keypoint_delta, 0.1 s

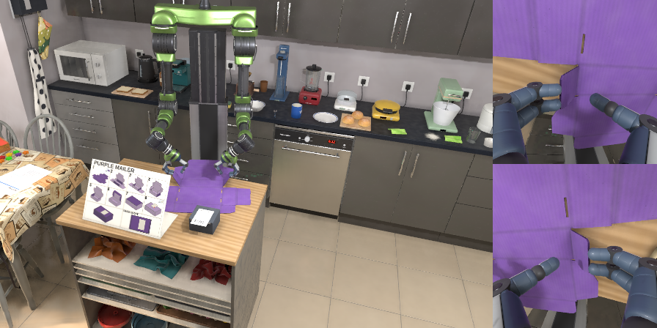R -345 1185 1813, 16 99 -1, -99 16 0, 37, tips 0 -29 129, 12 25 126, -12 25 126. L -73 1184 1812, -16 99 -1, -99 -16 0, 37, tips 0 29 129, 12 -25 127, -12 -25 127. Base. Camera 1249, 2 52 85, 100 -4 0

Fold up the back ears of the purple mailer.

R512503500499499502510499502t500500500i500494502m500495501 L488503501502499501490499501t500500500i500507501m500507501 B500500500
